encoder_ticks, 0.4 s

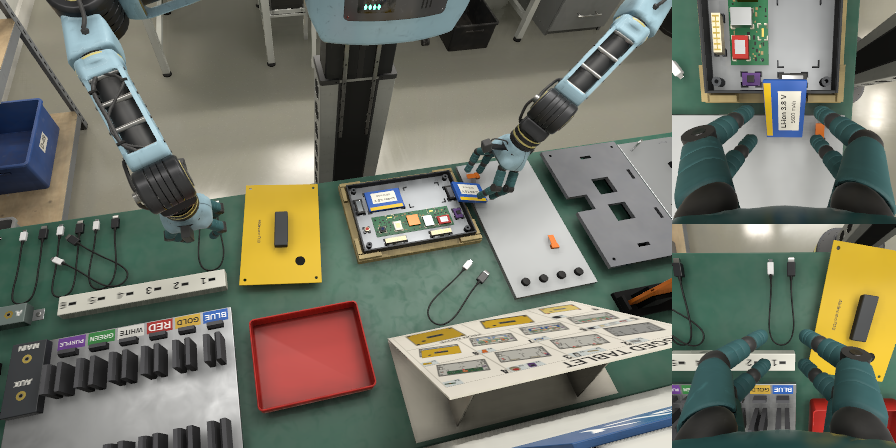R joints 73 80 -95 101 88 -83 -70, 362 -422 941, -25 -1 -97, -2 100 0, 31, tips 19 -24 131, 19 24 131, -19 24 131, -19 -24 131. L joints 76 76 -120 127 -110 43 -127, 303 218 874, 1 -32 -95, -100 0 -1, 61, tips 19 39 131, 19 -39 131, -19 -39 131, -19 39 131. Torso joints 800. Base. Camera 797 -270 1631, -49 14 -86, 20 98 5
2880,2960,971,3196,3048,1102,1251,31,19,-24,131,19,24,131,-19,24,131,-19,-24,131,2911,2915,688,3488,800,2539,599,61,19,39,131,19,-39,131,-19,-39,131,-19,39,131,800,0,0,2048

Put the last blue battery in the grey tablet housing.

2880,2960,971,3196,3048,1102,1251,31,19,-24,131,19,23,131,-19,24,131,-19,-23,131,2892,2894,684,3472,781,2516,621,62,19,39,131,19,-39,131,-19,-39,131,-19,39,131,800,0,0,2048
